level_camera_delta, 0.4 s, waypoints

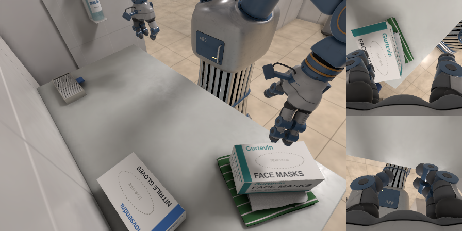R -132 344 753, 5 100 -4, -74 7 67, 35, tips 0 -30 116, 15 28 118, -15 28 117. L 219 343 295, -28 96 3, 14 1 99, 115, tips 0 71 116, 15 -70 117, -15 -71 117. Camera 537, -6 75 66, 100 8 0

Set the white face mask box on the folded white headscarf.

R500500500500500500501t500500500i500500500m500501500 L494491521501503500500t500500500i500500500m500500500
